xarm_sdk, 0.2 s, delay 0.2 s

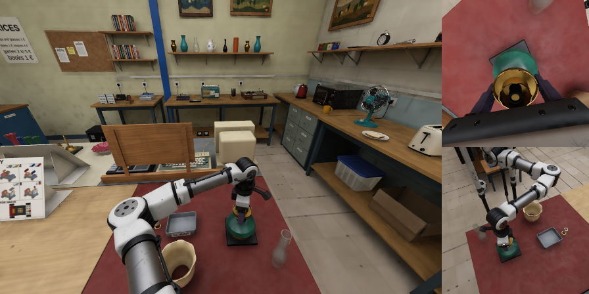R 690 -146 951, 0 0 -100, -95 32 0, 78. Base. Camera 261 -10 1507, 87 -10 -49, -11 -99 0
arm.set_servo_cartesian([689.9, -146.2, 951.1, 179.8, 0.1, -108.8])
arm.set_gripper_position(603)
base.move(0.0, 0.0, 0.0)

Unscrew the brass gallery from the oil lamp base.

arm.set_servo_cartesian([689.4, -146.2, 954.2, 179.8, 0.0, -90.9])
arm.set_gripper_position(527)
base.move(-0.1, 0.0, 0.0)
